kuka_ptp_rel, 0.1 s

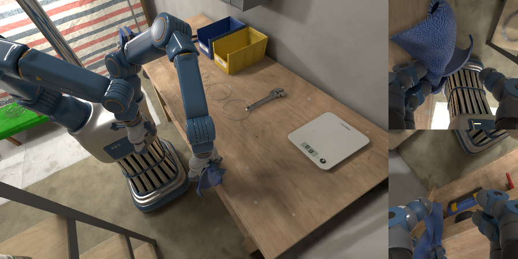R joints -38 43 5 99 -22 55 -89, 380 120 106, 0 0 -100, -84 54 0, 50, tips 0 -37 116, 16 35 118, -15 35 117. L joints 26 47 28 83 137 -58 -58, 552 256 27, 2 -7 -100, 25 -97 7, 60, tips 0 42 116, 15 -40 117, -15 -40 117. Torso joints 160. Camera 825 170 642, -58 18 -80, 47 87 -14

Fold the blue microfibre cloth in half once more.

R: PTP_REL {A1 0.05, A2 0.02, A3 0.00, A4 -0.03, A5 0.01, A6 0.01, A7 -0.05}
R: GRIP(50.0)
L: PTP_REL {A1 -0.16, A2 -0.99, A3 -0.53, A4 2.05, A5 -1.44, A6 2.60, A7 1.52}
L: GRIP(59.7)
